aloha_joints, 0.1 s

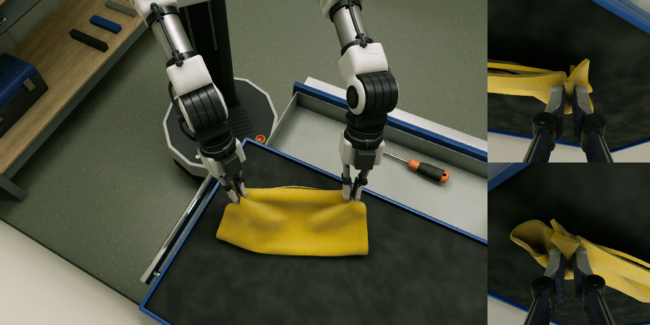R joints 121 -15 57 13 -43 -12, 761 -76 1050, 33 10 -94, -31 95 0, 8. L joints 108 -6 32 10 -52 -18, 833 149 1051, 39 -15 -91, 34 94 -1, 7. Torso joints 700. Camera 1087 -117 1766, -47 9 -88, 28 96 -5
[1.892, -0.103, 0.565, 0.175, -0.913, -0.317, 0.07, 2.114, -0.265, 1.000, 0.228, -0.754, -0.203, 0.08, 0.700]

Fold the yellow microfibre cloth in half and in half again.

[1.893, -0.104, 0.576, 0.170, -0.915, -0.314, 0.06, 2.120, -0.268, 1.025, 0.236, -0.735, -0.209, 0.05, 0.700]
